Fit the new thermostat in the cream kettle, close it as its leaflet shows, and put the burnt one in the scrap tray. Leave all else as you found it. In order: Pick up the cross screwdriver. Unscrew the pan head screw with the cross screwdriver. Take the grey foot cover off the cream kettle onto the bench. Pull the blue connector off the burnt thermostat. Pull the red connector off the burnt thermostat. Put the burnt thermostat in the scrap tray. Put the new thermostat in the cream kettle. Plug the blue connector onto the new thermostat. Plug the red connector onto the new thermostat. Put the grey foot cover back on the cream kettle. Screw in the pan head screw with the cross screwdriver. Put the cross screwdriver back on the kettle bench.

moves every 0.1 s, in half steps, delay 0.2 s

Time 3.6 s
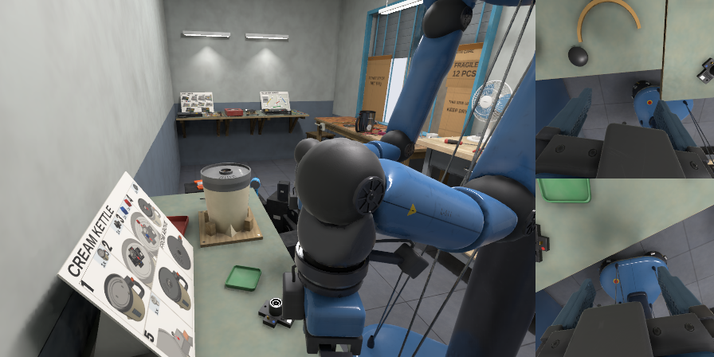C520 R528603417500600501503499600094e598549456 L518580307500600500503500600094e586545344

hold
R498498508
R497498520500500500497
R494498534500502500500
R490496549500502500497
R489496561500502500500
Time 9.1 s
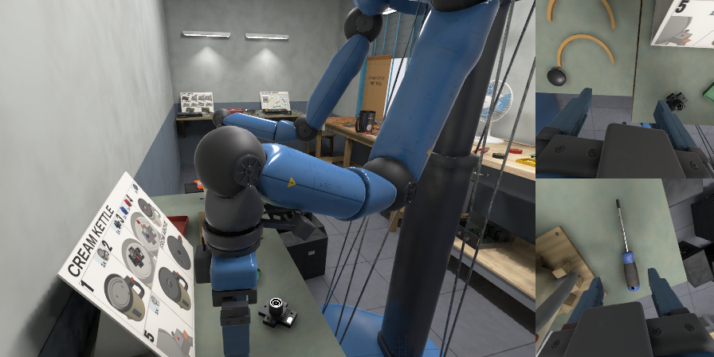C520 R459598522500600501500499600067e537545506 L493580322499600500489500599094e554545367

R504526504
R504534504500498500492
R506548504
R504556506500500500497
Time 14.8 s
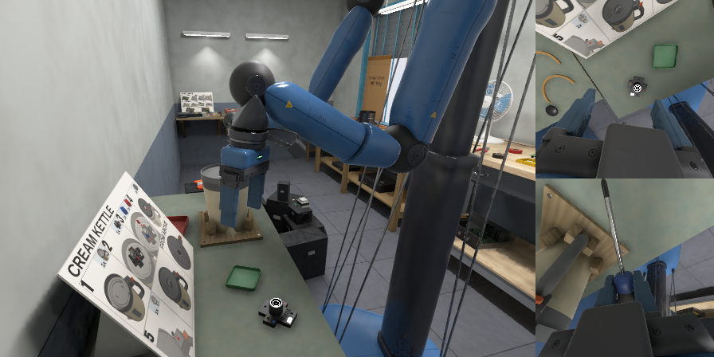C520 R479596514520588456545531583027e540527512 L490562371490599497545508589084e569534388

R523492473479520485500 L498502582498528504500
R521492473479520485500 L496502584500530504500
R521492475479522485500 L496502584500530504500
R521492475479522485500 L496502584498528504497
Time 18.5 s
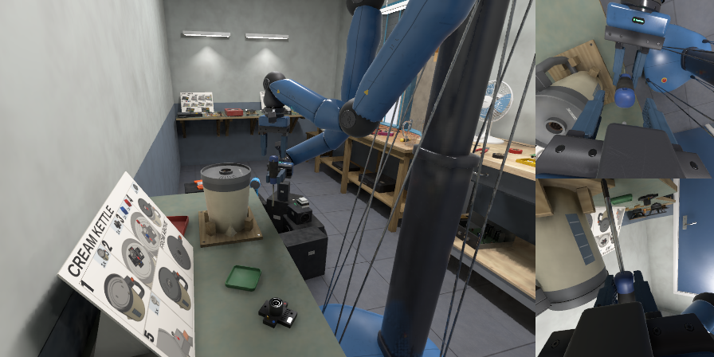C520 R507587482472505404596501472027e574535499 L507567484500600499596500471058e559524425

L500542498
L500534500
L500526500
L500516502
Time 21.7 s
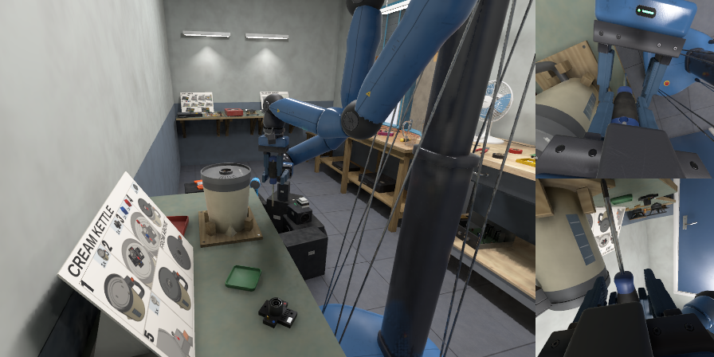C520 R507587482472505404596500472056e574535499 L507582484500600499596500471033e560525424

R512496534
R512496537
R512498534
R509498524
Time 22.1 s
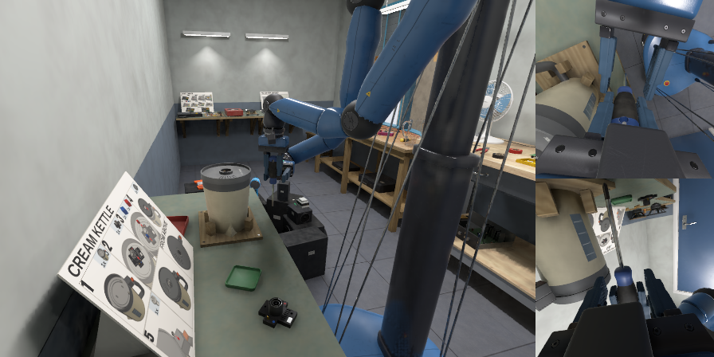C520 R508586487472505404596500472056e573535500 L507582484500600499596500471033e560525424

R505498512
hold
hold
R500500498
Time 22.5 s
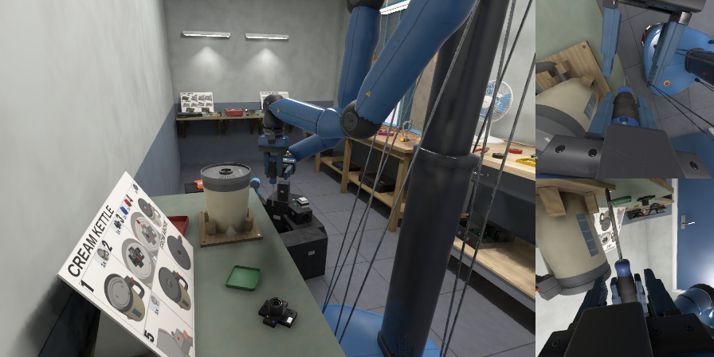C520 R510586493472505404596500472056e572535502 L507582485500600499596500471033e560525424

hold
L500498500
R498500502504498502500 L498494500
R496502504506494504500 L496488502
R492504506510490508500 L494482504
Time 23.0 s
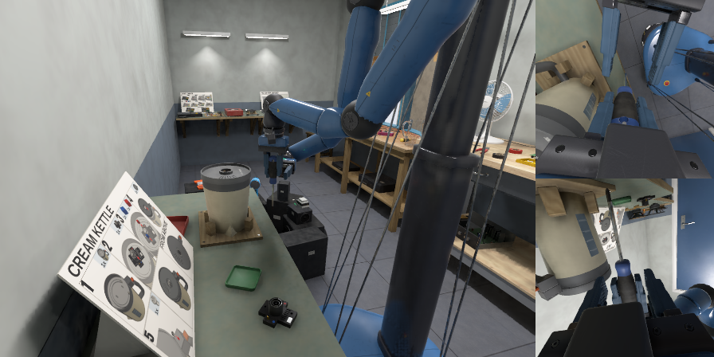C520 R510586492473505404596501473056e572535502 L507582484500600499596500471033e560525424

R488508509514486509500 L490478506
R486508511517482511500 L488470507
R487510513519478515500 L486466505
R485510515523478515500 L486464507
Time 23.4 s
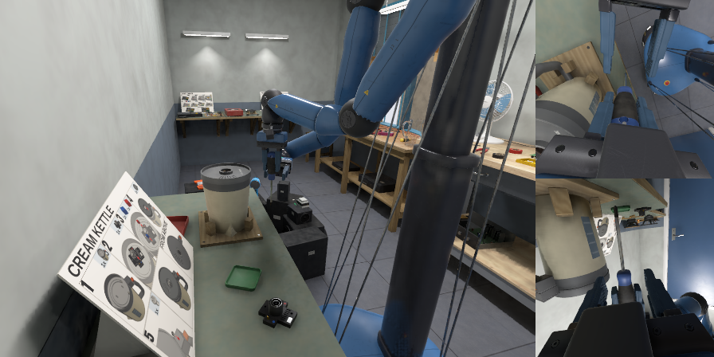C520 R508587494481512403598508481056e569535505 L505578485500600499596500471033e558524425

R485510515523478515503 L486464507
R485510515521478515500 L486464507
R483510517521478515500 L486464509502500500500
R483510517523478515500 L486464509
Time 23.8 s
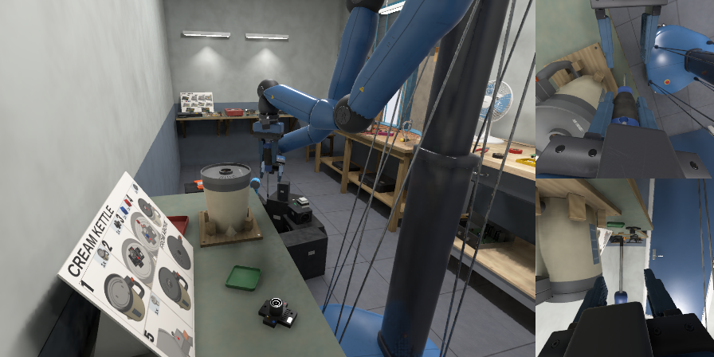C520 R504590497495526404598522501056e563534509 L502570487500600499596500471033e556522427

R483512517523480515500 L486464507
R483512517521480515500 L484464509
R483510519521478515500 L484464507
R481510519523478517500 L484464507
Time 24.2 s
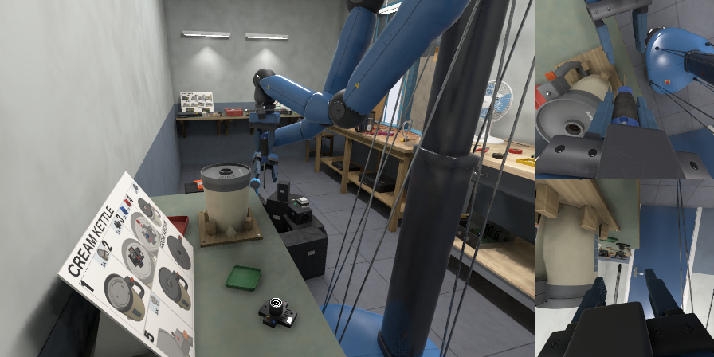C520 R501592501506542409593531521059e557532512 L499562489500600500596500471033e553519430

R481512519523478517500 L484464507
R481512517521478515500 L484464507
R479510519521478515500 L482464507
R479510519523478515500 L480466507
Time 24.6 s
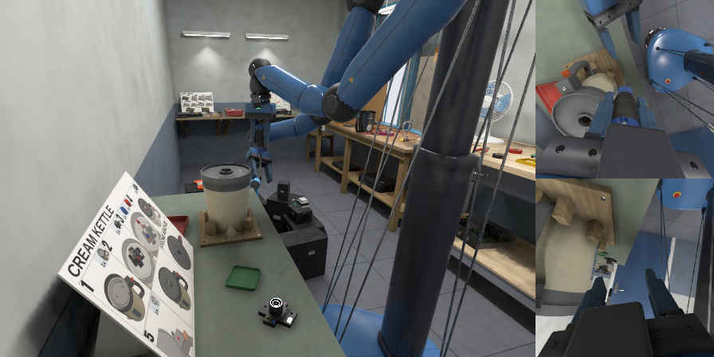C520 R496595505515557419583537541059e552531513 L495554490500600500596500471033e549516433

R479510519523480515500 L480468507
R481506517521480515500 L480466507
R483500521521478515503 L480466507
R483492525521478515500 L478466505
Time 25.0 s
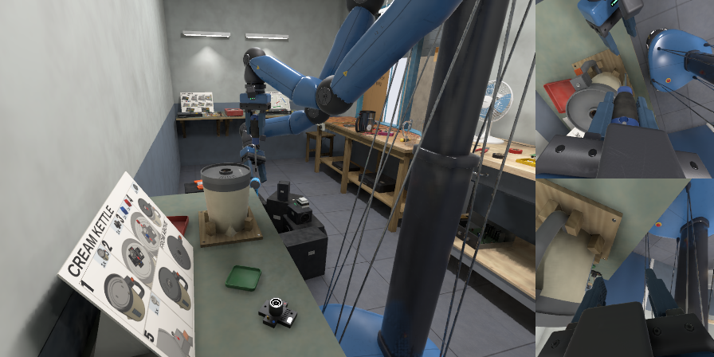C520 R492597509519571433571537560059e548530513 L491547492500600500596500471033e545511436

R483482531523478515500 L476470501
R484472535523478515500 L472472501
R486464535521478515500 L470474501
R485460533521478515500 L468478499
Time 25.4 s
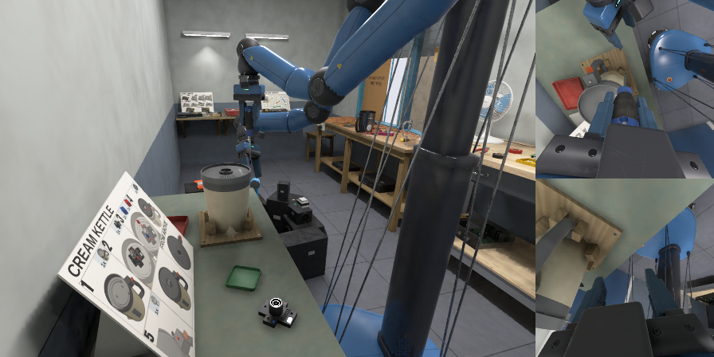C520 R488594515521584449555533577062e547530512 L486540493500600500596500471033e541507438

R485460531521478515500 L466482498
R483460533521478515500 L464486496
R484462535521480515500 L462492496
R484460537523480515503 L462496494
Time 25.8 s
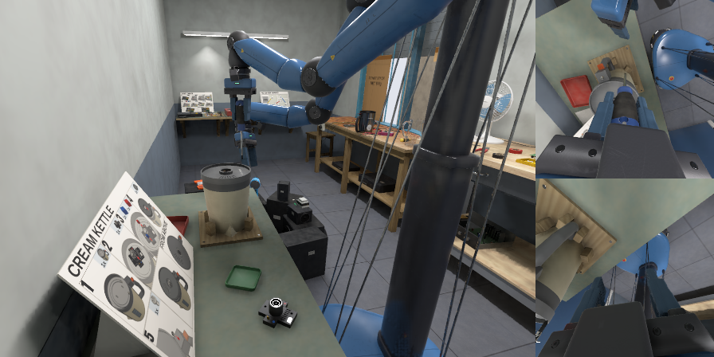C520 R484586522517593466537526589062e548530511 L478536492500600500596500471033e536501440

R484460537523478515500 L462498492
R482458537521478515500 L462500494
R482458537521478515500 L464500494
R483462533519480513500 L470502493
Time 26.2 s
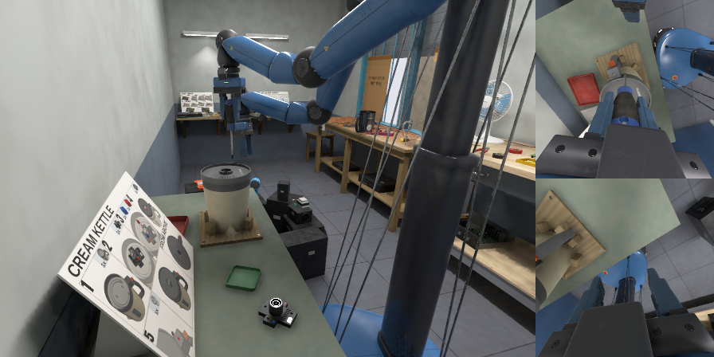C520 R481577530510598485519513597065e548530510 L469536491500600500596500471033e530495440

R489470525514484509500 L478506495
R493478518512490507500 L484506497
R495486514508492506500 L490508496
R498492508
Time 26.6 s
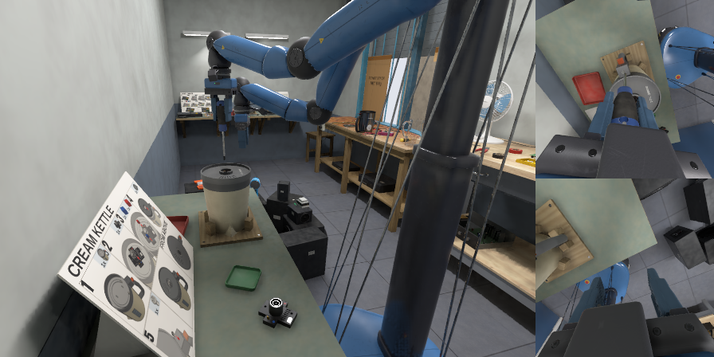C520 R477569537502600498505502600065e548530510 L463537490500600500596500471033e526490440

hold
R500500500
hold
hold
hold
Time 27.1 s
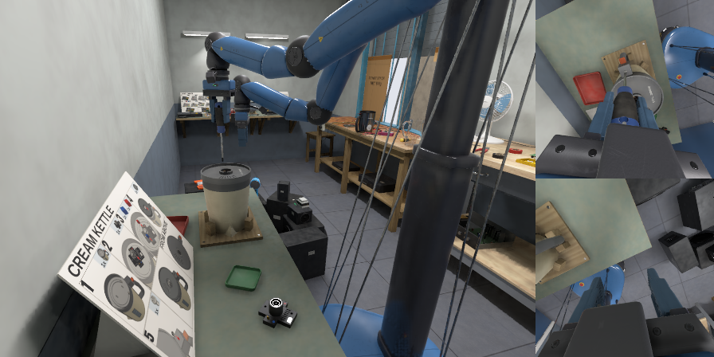C520 R477568538500600500502500600065e548530510 L462538490500600500596500471033e525489440

hold
hold
hold
L500498500
hold
L500496500
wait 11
L500502500
hold
L500502500
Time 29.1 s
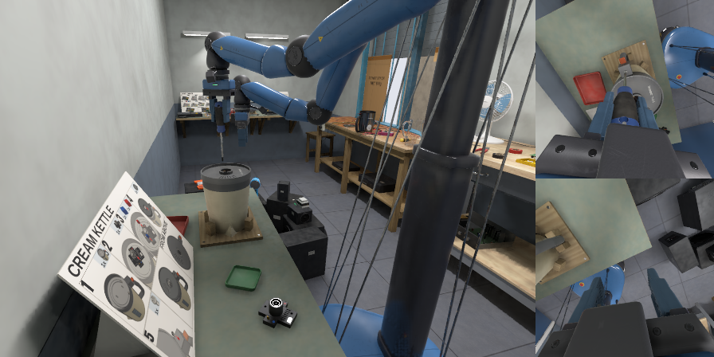C520 R477568538500600500503500600065e548530510 L462537490500600500596500471033e525489440

L500502500
L502502498
L502502498
L500504500
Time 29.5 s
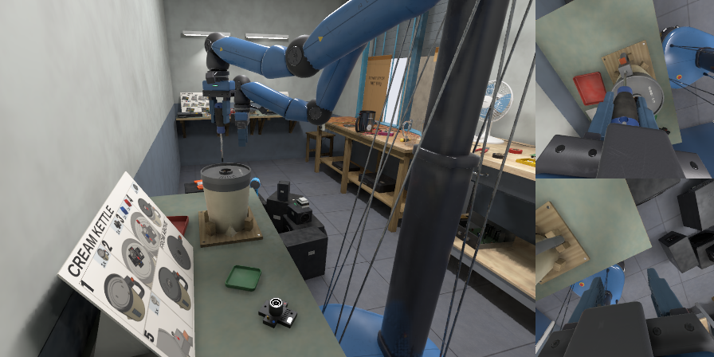C520 R477568538500600500503500600065e548530510 L462538490500600500596500471033e525489440

L500504500
hold
L502502500
L502502500
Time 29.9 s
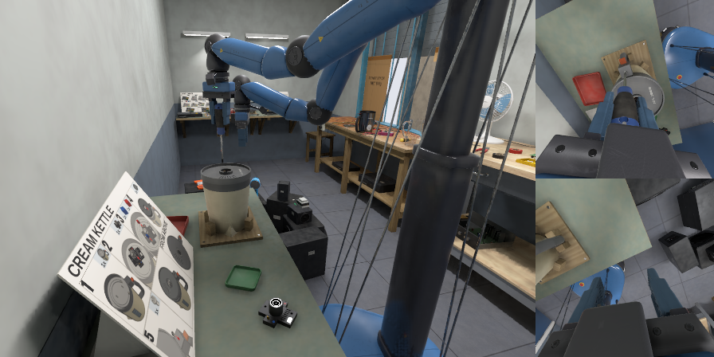C520 R477568538500600500503500600065e548530510 L462539490500600500596500471033e525489440

L502504500
L500504500
hold
hold
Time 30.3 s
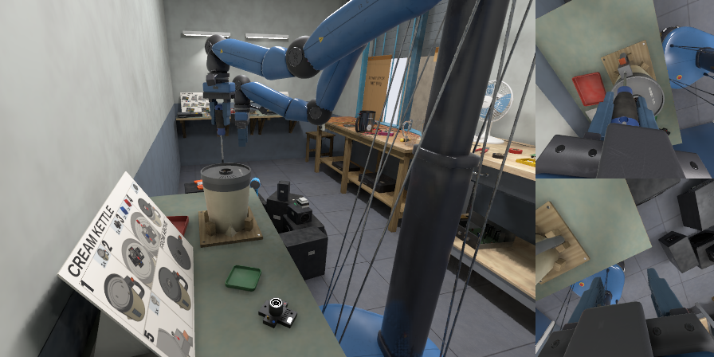C520 R477568538500600500503500600065e548530510 L462540490500600500596500471033e525489440

L500500500
hold
hold
hold
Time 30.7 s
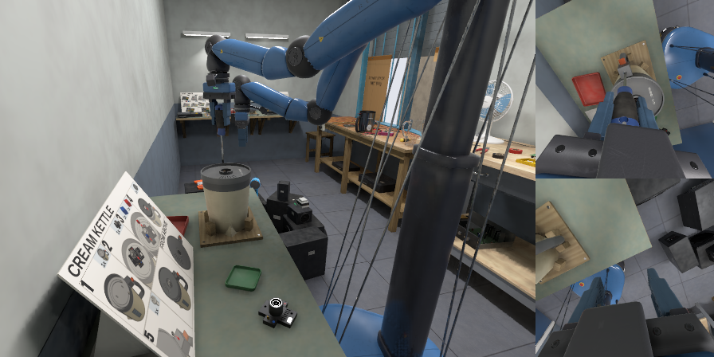C520 R477568538500600500503500600065e548530510 L462540490500600500596500471033e525489440

hold
hold
hold
L500502500
L500504500
hold
hold
L498504498
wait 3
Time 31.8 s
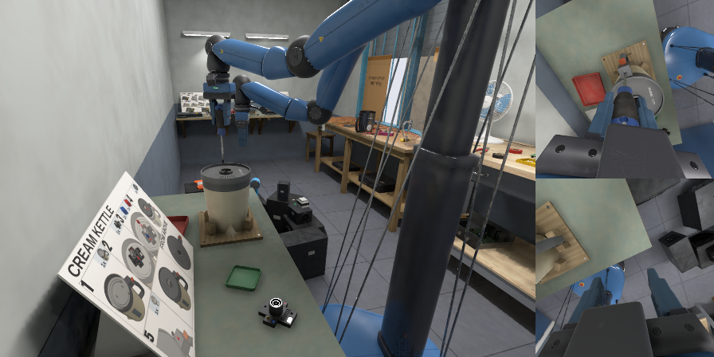C520 R477568538500600500503500600065e548530510 L462540490500600500596500471033e525489440

L500502500
hold
L500504500
hold
L500504502
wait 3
